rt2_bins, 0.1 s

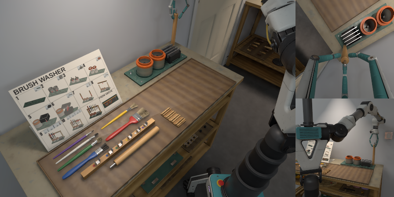R 381 -780 253, 0 1 -100, 96 -27 0, 30, tips 0 -21 199, 18 10 199, -19 11 200. Base. Camera 532 499 851, 0 -70 -72, -100 -2 2

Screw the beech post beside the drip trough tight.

0 128 128 128 128 128 152 211 128 128 128 128 128 128 128 128 128 128 128 128
